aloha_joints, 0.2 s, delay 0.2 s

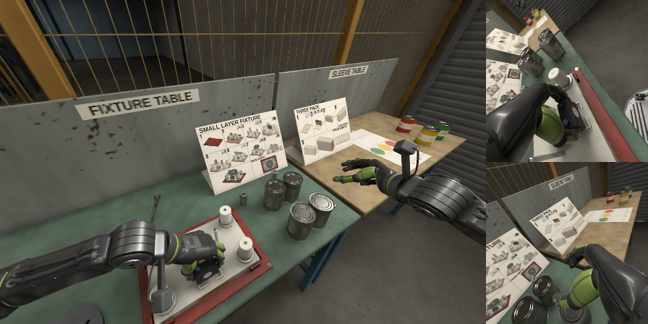R joints 26 77 -24 125 40 -50 115, 519 -304 240, 56 60 -57, 74 -68 1, 60, tips 15 9 124, 24 85 125, 6 84 125, -10 40 66, -21 39 60. L joints 44 54 -59 140 56 -69 20, 312 99 85, -2 1 -100, -54 84 2, 53, tips 16 -13 125, 23 -82 125, 6 -82 125, -10 -43 56, -22 -42 51. Torso joints 440. Base. Camera 109 -1 584, 80 0 -60, 0 -100 0
[0.772, 0.947, -1.034, 2.451, 0.980, -1.212, 0.344, 0.56, 0.016, -0.013, 0.125, 0.023, -0.082, 0.125, 0.006, -0.082, 0.125, -0.010, -0.043, 0.056, -0.022, -0.042, 0.051, 0.461, 1.345, -0.414, 2.181, 0.699, -0.868, 2.007, 0.63, 0.015, 0.009, 0.124, 0.024, 0.085, 0.125, 0.006, 0.084, 0.125, -0.010, 0.040, 0.066, -0.021, 0.039, 0.060, 0.440, 0.000, 0.000, 0.000]

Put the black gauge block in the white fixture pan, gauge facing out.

[0.761, 0.960, -1.026, 2.440, 1.006, -1.174, 0.321, 0.41, 0.018, -0.056, 0.112, 0.022, -0.059, 0.121, 0.006, -0.059, 0.119, -0.010, -0.043, 0.056, -0.022, -0.042, 0.051, 0.460, 1.347, -0.413, 2.182, 0.698, -0.868, 2.008, 0.63, 0.015, 0.009, 0.124, 0.024, 0.085, 0.125, 0.006, 0.085, 0.125, -0.010, 0.040, 0.066, -0.021, 0.039, 0.060, 0.440, 0.000, 0.000, 0.000]
